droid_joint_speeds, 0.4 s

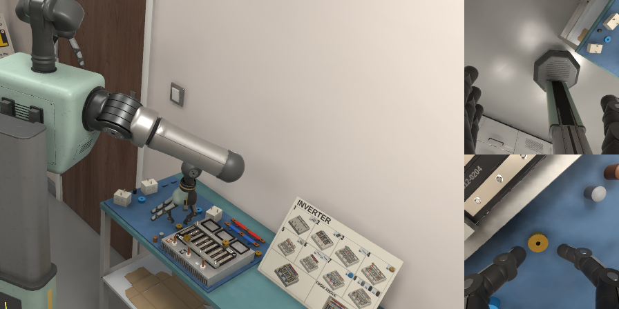R joints 41 63 -70 105 -69 -20 4, 383 -326 50, -5 9 -99, -48 87 11, 33, tips 0 -26 145, 23 103 129, 0 25 147, -23 101 131. L joints 150 37 -119 113 -84 46 -114, 438 209 547, 0 0 -100, 0 -100 0, 126, tips 0 76 145, 23 -74 147, 0 -74 147, -23 -74 147. Torso joints 921. Base. Camera -1084 -878 1239, 84 22 -49, 33 -93 14

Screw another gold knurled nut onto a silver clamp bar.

[-0.04, -0.07, -0.06, -0.15, 0.08, -0.02, -0.35, 0.73, 0.000, 0.000, 0.000, 0.000, 0.000, 0.000, 0.000, 0.000, 0.000, 0.000, 0.000, 0.000, 0.00, 0.00, 0.00, 0.00, 0.00, 0.00, 0.00, 0.00, 0.000, 0.000, 0.000, 0.000, 0.000, 0.000, 0.000, 0.000, 0.000, 0.000, 0.000, 0.000, 0.000, 0.000, 0.000, 0.000]
